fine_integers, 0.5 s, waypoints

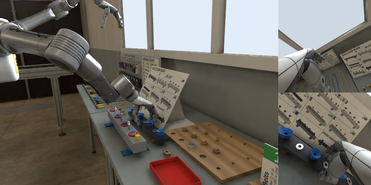R 613 -435 23, 0 0 -100, 98 -20 0, 46, tips 14 20 134, 25 82 135, 7 82 135, -11 83 131. L 674 -30 506, 0 0 -100, -100 0 0, 104, tips 9 10 133, 25 -112 135, 6 -113 135, -11 -113 131. Camera 85 -1242 415, 51 82 -24, 84 -54 -5
61301,-43537,2296,-24285,-19926,35,4570,1362,2021,13367,2533,8180,13528,651,8241,13532,-1126,8265,13131,67413,-2987,50555,-22215,22212,48,10370,877,991,13309,2492,-11246,13485,649,-11256,13531,-1138,-11317,13131

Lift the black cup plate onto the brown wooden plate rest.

61301,-43541,1776,-24407,-19763,-21,3097,1262,6120,11867,2266,5750,12905,566,6914,13201,-1026,7565,12931,67372,-2950,50577,-22215,22213,11,10370,877,991,13309,2492,-11246,13485,649,-11256,13531,-1138,-11317,13131
